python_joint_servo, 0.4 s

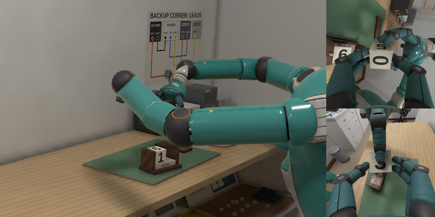R joints 75 86 -48 99 -38 51 -151, 546 -193 180, 20 84 -51, 97 -26 -5, 50, tips 0 -34 145, 12 33 147, -12 33 147. L joints 101 24 -49 59 -65 70 -55, 552 -170 182, -23 -81 -53, -8 -53 84, 40, tips 0 29 145, 12 -28 146, -12 -28 146. Torso joints 404. Camera 208 1465 564, 19 -96 -21, -98 -20 5
right.servo_j([1.306, 1.496, -0.842, 1.723, -0.665, 0.897, -2.631])
right.gripper.move(0.050)
right.move_thumb(0.000, -0.034, 0.145)
right.move_index(0.012, 0.033, 0.147)
right.move_middle(-0.012, 0.033, 0.147)
left.servo_j([1.756, 0.418, -0.848, 1.029, -1.135, 1.226, -0.957])
left.gripper.move(0.040)
left.move_thumb(0.000, 0.029, 0.145)
left.move_index(0.012, -0.028, 0.146)
left.move_middle(-0.012, -0.028, 0.146)
torso.move(0.404)

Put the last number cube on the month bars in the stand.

right.servo_j([1.303, 1.502, -0.837, 1.721, -0.659, 0.904, -2.636])
right.gripper.move(0.060)
right.move_thumb(0.000, -0.038, 0.145)
right.move_index(0.012, 0.038, 0.147)
right.move_middle(-0.012, 0.038, 0.147)
left.gripper.move(0.025)
left.move_thumb(0.000, 0.014, 0.141)
left.move_index(0.012, -0.016, 0.143)
left.move_middle(-0.012, -0.015, 0.143)
